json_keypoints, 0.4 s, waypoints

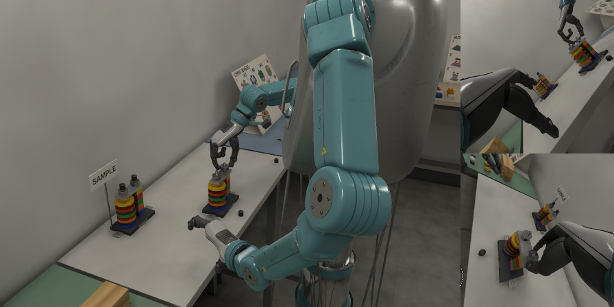R 347 -73 132, 0 1 -100, 75 66 0, 17, tips 14 24 124, 15 67 125, 7 45 69. L 274 250 82, 55 -33 -77, -66 40 -64, 96, tips 15 12 123, 21 -106 124, 4 -106 125. Base. Camera -36 970 710, 30 -85 -44, -94 -33 0
{"right": {"points": [346.6, -73.5, 252.1, 332.8, -85.0, 132.0, 360.4, -60.7, 132.2], "thumb": [14.3, 24.0, 124.1], "index": [15.4, 66.9, 125.3], "middle": [6.8, 44.6, 69.4]}, "left": {"points": [208.0, 289.6, 174.2, 235.7, 272.8, 45.0, 312.0, 226.9, 119.3], "thumb": [15.2, 12.0, 123.1], "index": [21.2, -105.7, 124.2], "middle": [4.1, -106.2, 125.3]}, "base": [0.0, 0.0, 0.000]}

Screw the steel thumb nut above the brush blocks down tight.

{"right": {"points": [346.6, -73.5, 252.1, 336.7, -81.6, 132.1, 356.6, -64.1, 132.2], "thumb": [-2.9, 31.7, 124.0], "index": [31.7, 59.7, 125.3], "middle": [6.7, 44.5, 68.7]}, "base": [-0.1, 0.1, 0.000]}
